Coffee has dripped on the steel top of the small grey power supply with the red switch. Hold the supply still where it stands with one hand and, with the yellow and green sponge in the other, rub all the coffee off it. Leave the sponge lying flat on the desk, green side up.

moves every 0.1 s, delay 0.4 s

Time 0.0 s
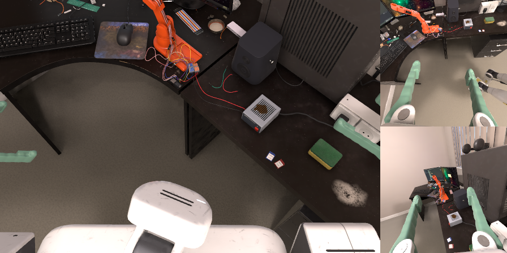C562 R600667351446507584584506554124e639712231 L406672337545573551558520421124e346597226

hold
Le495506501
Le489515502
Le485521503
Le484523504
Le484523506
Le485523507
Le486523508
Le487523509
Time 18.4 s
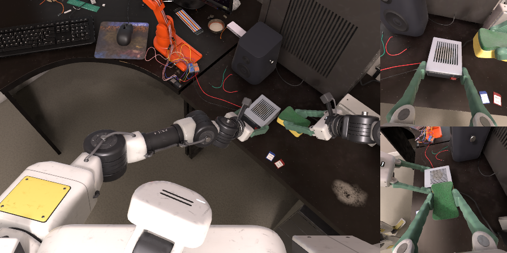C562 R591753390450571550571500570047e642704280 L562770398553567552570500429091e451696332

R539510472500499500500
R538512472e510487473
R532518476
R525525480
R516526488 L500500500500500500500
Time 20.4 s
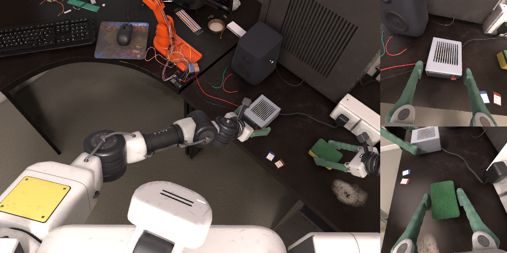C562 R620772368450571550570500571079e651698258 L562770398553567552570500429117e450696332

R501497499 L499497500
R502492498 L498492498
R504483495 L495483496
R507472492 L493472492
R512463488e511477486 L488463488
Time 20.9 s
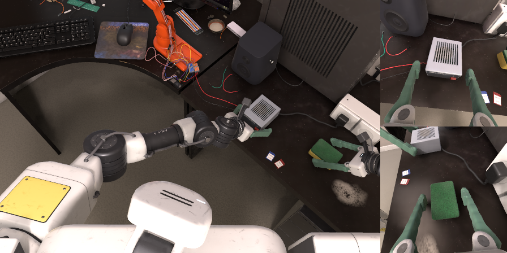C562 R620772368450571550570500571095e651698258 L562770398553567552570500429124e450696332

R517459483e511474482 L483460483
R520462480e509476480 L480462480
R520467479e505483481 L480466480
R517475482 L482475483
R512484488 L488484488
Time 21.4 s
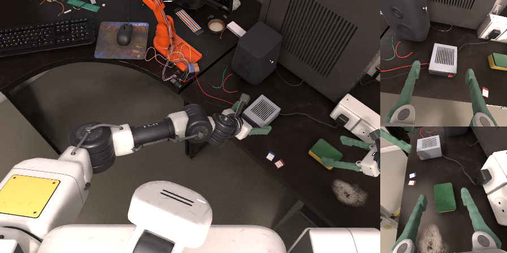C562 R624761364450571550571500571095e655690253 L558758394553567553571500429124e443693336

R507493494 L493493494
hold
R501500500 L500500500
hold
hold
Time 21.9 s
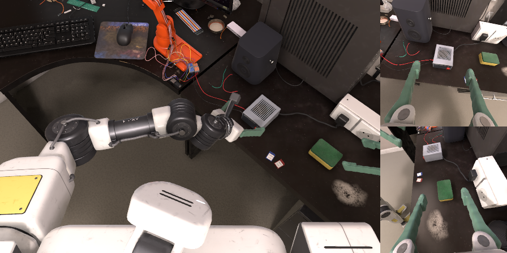C562 R633745355450571550570500571095e657683244 L549742385553566553570500429124e430690340

hold
R500500500
hold
hold
hold
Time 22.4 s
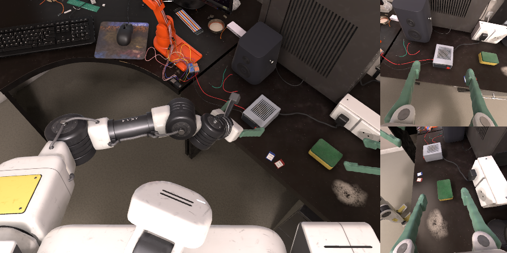C562 R634745355450571550570500571095e657682244 L548742385553567552570500429124e430690340

hold
hold
hold
hold
hold
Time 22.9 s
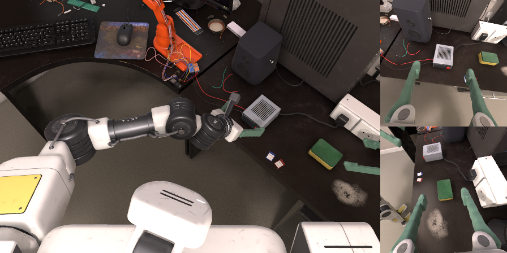C562 R634745355450571550570500571095e657682244 L548742385553567552570500429124e430690340

hold
hold
hold
hold
hold
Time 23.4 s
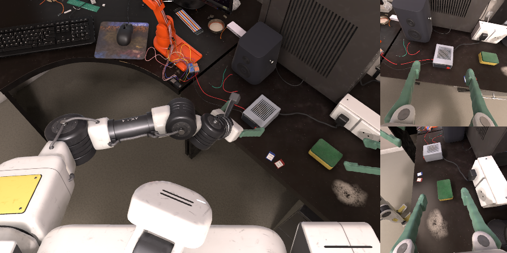C562 R634745355450571550570500571095e657682244 L548742385553567552570500429124e430690340

done
